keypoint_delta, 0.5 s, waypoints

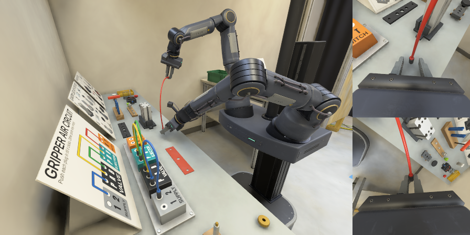R -50 181 972, -23 92 32, -90 -32 29, 12. L -79 434 773, -65 66 37, 46 -3 89, 40. Base. Camera 468, -2 42 91, 100 4 0

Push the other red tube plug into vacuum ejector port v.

R500500500489496504511504497 L500500500482501464519498535 B500500500
